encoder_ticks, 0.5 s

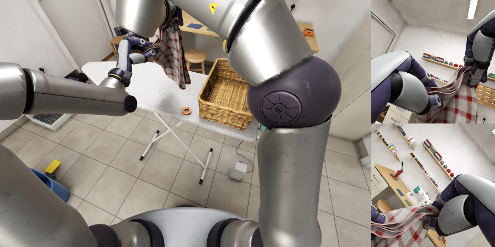R joints -47 37 55 100 -64 -127, 594 38 1240, 57 -29 -77, 81 4 59, 0, tips 18 42 138, 23 60 139, 6 57 140, -12 53 134. L joints -17 16 128 -6 -60 37, 574 111 1177, 66 -73 -17, -66 -45 -60, 0, tips 17 -40 138, 23 -57 139, 5 -56 138, -12 -54 134. Camera 45 0 1436, 61 0 -79, -1 -100 0
1508,2467,2678,3187,1317,598,0,18,42,138,23,60,139,6,57,140,-12,53,134,1856,2225,3510,1979,1364,2474,0,17,-40,138,23,-57,139,5,-56,138,-12,-54,134

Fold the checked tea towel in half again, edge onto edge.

1538,2462,2712,3169,1379,692,0,23,87,113,21,32,126,5,39,130,-12,53,134,1951,2263,3404,1732,1438,2533,0,22,-84,115,21,-28,125,5,-42,130,-11,-52,133
